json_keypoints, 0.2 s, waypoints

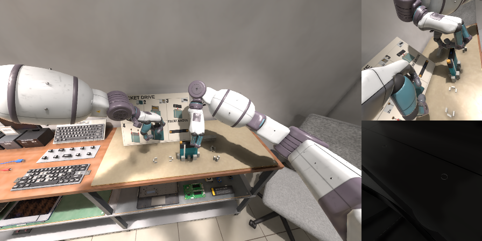R 587 -205 130, 1 2 -100, -91 41 0, 7, tips 24 39 133, 27 77 135, 9 54 92. L 676 -9 144, 0 0 -100, -60 80 0, 13, tips 24 -34 133, 26 -82 135, 9 -54 93. Camera 205 -22 587, 77 -21 -61, -26 -97 0
{"right": {"points": [586.1, -207.7, 250.1, 599.1, -210.7, 130.1, 574.7, -199.8, 130.2], "thumb": [24.4, 38.8, 133.0], "index": [26.8, 77.5, 135.4], "middle": [8.6, 54.3, 92.5]}, "left": {"points": [676.6, -9.3, 263.8, 666.3, 4.1, 143.9, 686.2, -22.5, 143.8], "thumb": [24.2, -34.4, 133.4], "index": [25.8, -81.6, 134.8], "middle": [8.8, -54.3, 92.7]}}

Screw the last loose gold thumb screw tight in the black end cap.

{"right": {"points": [585.8, -206.7, 251.1, 598.9, -207.5, 131.1, 572.3, -204.9, 131.2], "thumb": [24.5, 39.0, 133.0], "index": [26.8, 77.6, 135.5], "middle": [7.9, 54.3, 92.6]}, "left": {"points": [675.8, -9.7, 264.5, 665.7, 3.6, 144.5, 685.6, -23.0, 144.5], "index": [25.8, -82.3, 134.6], "middle": [8.8, -54.2, 92.6]}}
